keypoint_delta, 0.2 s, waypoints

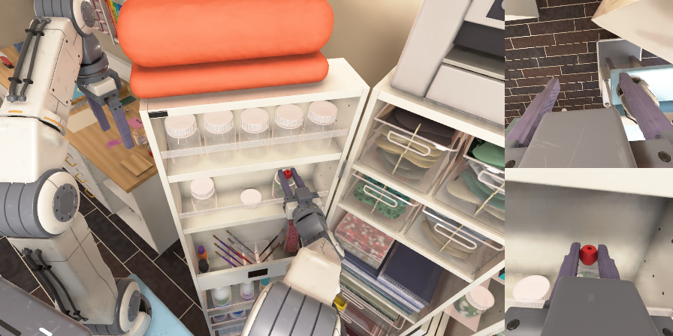R 100 568 519, -20 13 97, 98 0 20, 23. L -288 415 491, 0 100 0, 77 0 -64, 80. Camera 680, 1 73 69, 100 -2 0

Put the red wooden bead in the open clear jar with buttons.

R500511519505493503496493501 L500500500
